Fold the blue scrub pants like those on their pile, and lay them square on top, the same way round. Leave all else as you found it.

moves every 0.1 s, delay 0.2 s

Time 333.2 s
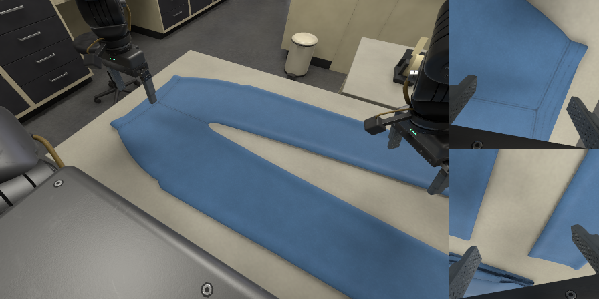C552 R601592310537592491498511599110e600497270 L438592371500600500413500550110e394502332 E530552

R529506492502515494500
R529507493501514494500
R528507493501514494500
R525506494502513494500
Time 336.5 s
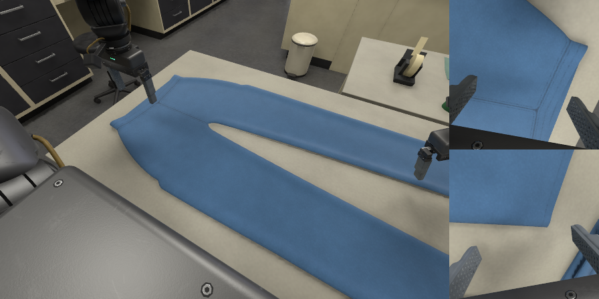C552 R632604317535593490593464488110e615512270 L438592371500600500413500550110e394502332 E530552

R506503516521541502500e511508495
R507503516520542503500e511509495
R507502516520544504500e511508494
R508501515520544505500e511508494
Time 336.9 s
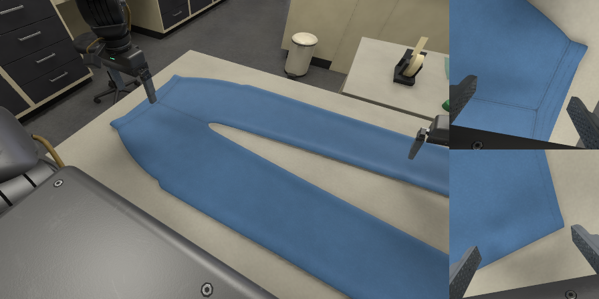C552 R634605323529596499570478432110e619515268 L438591371500600500413500550110e394502332 E530552

R509500515519544505500e510508494
R511500514518544506500e510509494
R512500514518545508500e510509494
R513500512518545508500e511509493
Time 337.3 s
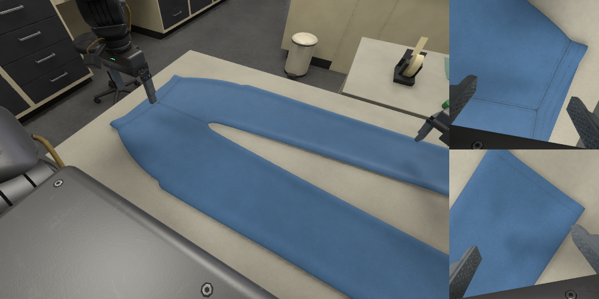C552 R637606330525597508518504402110e623519266 L438592371500600500413500550110e394502332 E530552

R514498512517544508500e510508493
R513498511516543509500e509508494
R514499510516542510500e509508494
R515499509515540510500e508507494
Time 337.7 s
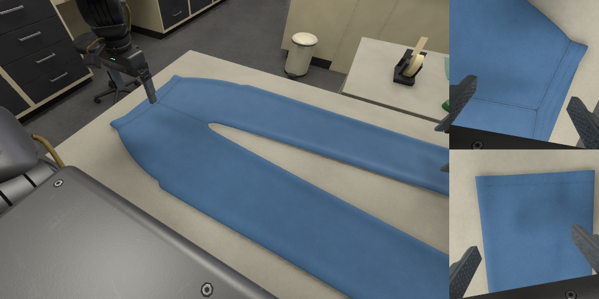C552 R642606335522596517456525414110e627523263 L438592371500600500413500550110e394502332 E530552

R515498508514538510500e508508494
R515498507513537510500e507507494
R515498506513536510500e507507495
R515498505512534510500e507507494
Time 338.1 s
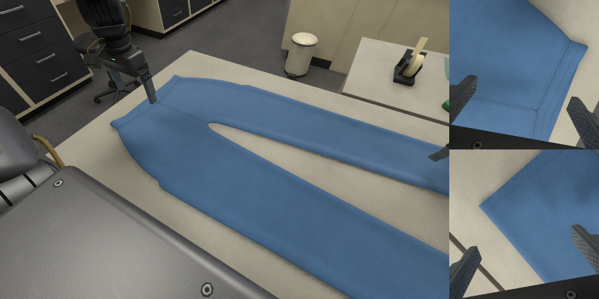C552 R648605338520595525415530456110e630525261 L438592371500600500413500550110e394502332 E530552

R514498504511531510500e507507494
R513499504510528509500e506507495
R513498503509526508500e505505495
R512499502508523508500e505505494
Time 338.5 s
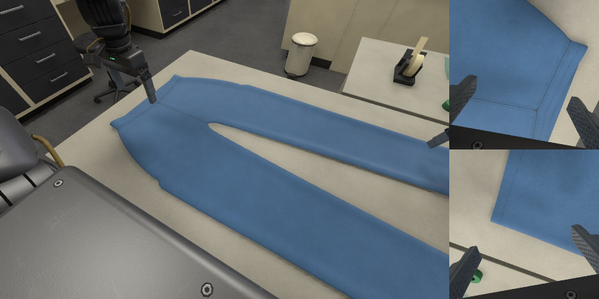C552 R653604340520593530402522498110e632527260 L438591371500600500413500550110e394502332 E530552

R510498502508520507500e504502496
R509499501506518506500
R508499501505515505500
R506499501504511504500
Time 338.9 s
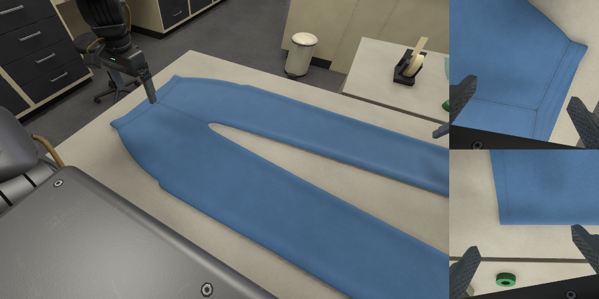C552 R659604341521591535407508535110e634529258 L438591371500600500413500550110e394502332 E530552

R504500500503508503500
R503499500502505502500
hold
hold
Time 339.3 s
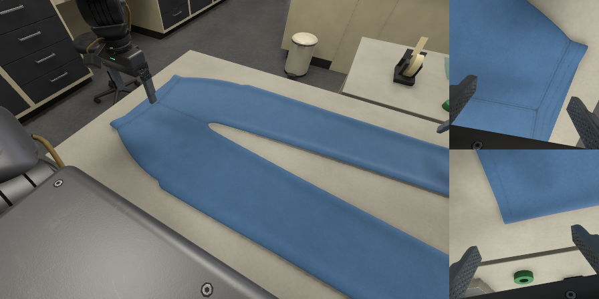C552 R661604342521591536413501549110e634531257 L438591371500600500413500550110e394502332 E530552

hold
hold
L498499501
L496498502501499499500
L493498504502497498500
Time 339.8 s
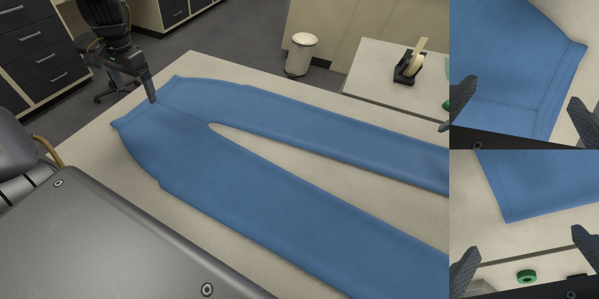C552 R661603342521591536413500550110e635531257 L438591371500600500413500550110e394502332 E530552

L490498506502496497500e488504493
L487497508502496496500e486504491
L485496509503496495500e483506489
L483497510504495494500e480509487
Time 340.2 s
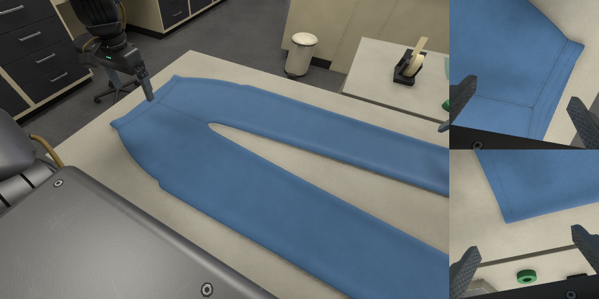C552 R661603342521591536413500550110e635531257 L435591373503600502412502547110e390504329 E530552

L481498511504494493500e479511486
L479499511504494493500
L479501512504494492500
L479504512504493491500e476522486
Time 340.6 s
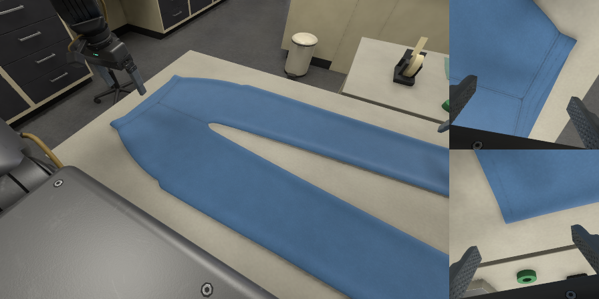C552 R661604342521591536413500550110e635531257 L428590378512599507409508540110e381508324 E530552

L479507512504493490500
L481509512504494490500
L485512512503495490500
L489515514503496490500
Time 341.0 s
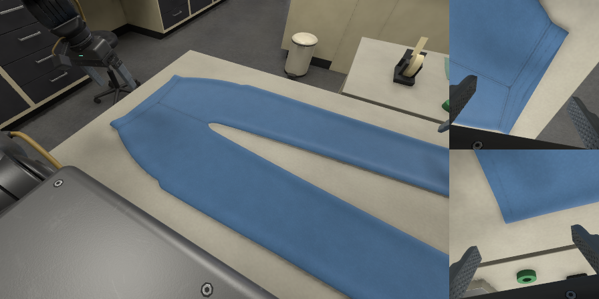C552 R661603342521591536413500550110e635531257 L419591382524596514407518533110e371519318 E530552

L494518515503497489500
L500521516504498489500e490539500
L506522517503499489500e494543505
L513522519503500490500e498541509
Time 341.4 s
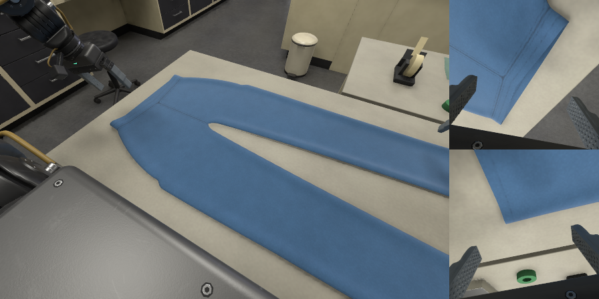C552 R661604342521591536413500550110e635531257 L416598388537591520409531529110e366533317 E530552

L519522520503502490500e504538514
L526520522504503491500
L532517523504505492500e513533520
L538514524505506493500e517527524
